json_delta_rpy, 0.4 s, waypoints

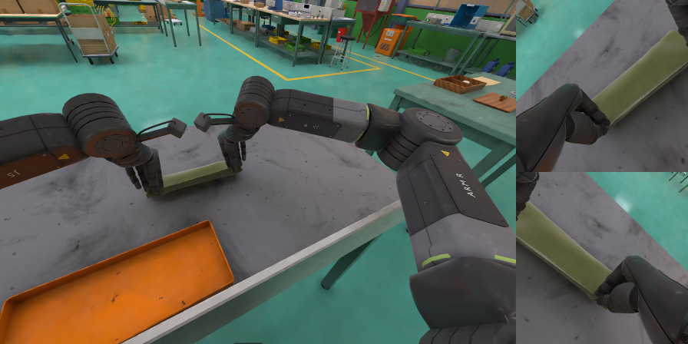R 551 -148 56, -17 1 -98, 97 16 -17, 0, tips 8 42 124, 18 49 125, 2 55 129, -13 47 122, -27 49 109. L 542 40 53, -18 -3 -98, -98 7 18, 0, tips 7 -40 124, 18 -48 124, 3 -54 127, -12 -47 122, -28 -48 109. Base. Camera 151 -35 428, 65 -32 -69, -39 -92 6

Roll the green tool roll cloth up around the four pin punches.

{"right": {"position": {"x": -24.7, "y": -1.7, "z": -24.7}, "rotation": {"roll": -0.1, "pitch": 2.0, "yaw": -0.1}, "thumb": {"thumb_x": 10.0, "thumb_y": 28.3, "thumb_z": -11.7}, "index": {"index_x": 1.9, "index_y": -13.0, "index_z": -5.5}, "middle": {"middle_x": 2.8, "middle_y": -15.1, "middle_z": -7.8}, "ring": {"ring_x": 0.0, "ring_y": 0.7, "ring_z": 0.0}, "little": {"little_x": 0.1, "little_y": 0.8, "little_z": 0.0}}, "left": {"position": {"x": -24.0, "y": 0.1, "z": -24.1}, "rotation": {"roll": 0.1, "pitch": 1.8, "yaw": 0.1}, "thumb": {"thumb_x": 10.3, "thumb_y": -27.9, "thumb_z": -11.8}, "index": {"index_x": 2.0, "index_y": 13.1, "index_z": -5.8}, "middle": {"middle_x": 1.9, "middle_y": 11.7, "middle_z": -6.1}, "ring": {"ring_x": 0.0, "ring_y": 0.1, "ring_z": 0.0}, "little": {"little_x": 0.1, "little_y": 0.0, "little_z": 0.0}}, "base": {"forward": -0.1, "left": 0.1, "turn_left": 0.0}}
